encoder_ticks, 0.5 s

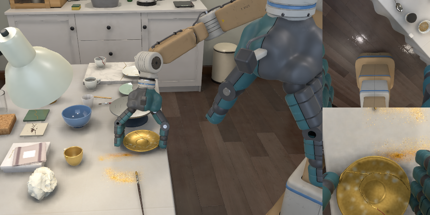R joints -9 61 92 72 -60 46, 425 -548 783, 35 16 -92, 61 -78 10, 125, tips 0 -78 180, 43 73 184, 14 73 184, -14 73 184, -43 73 184. L joints 93 -1 31 19 -117 118, 658 -27 1154, -1 0 -100, 0 -100 0, 156, tips 0 97 180, 43 -93 183, 14 -93 183, -14 -93 183, -43 -93 183. Torso joints 530. Camera 1091 134 1433, -66 -58 -48, -66 75 0
1941,2741,3090,2867,1360,2568,125,0,-78,180,43,73,184,14,73,184,-14,73,184,-43,73,184,3108,2034,2406,2266,719,3396,156,0,97,180,43,-93,183,14,-93,183,-14,-93,183,-43,-93,183,530

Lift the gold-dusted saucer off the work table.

1929,2780,3121,2891,1365,2596,106,0,-63,183,43,67,185,14,67,185,-14,66,185,-43,66,184,3106,2034,2410,2265,717,3396,156,0,97,180,43,-93,183,14,-93,183,-14,-93,183,-43,-93,183,530
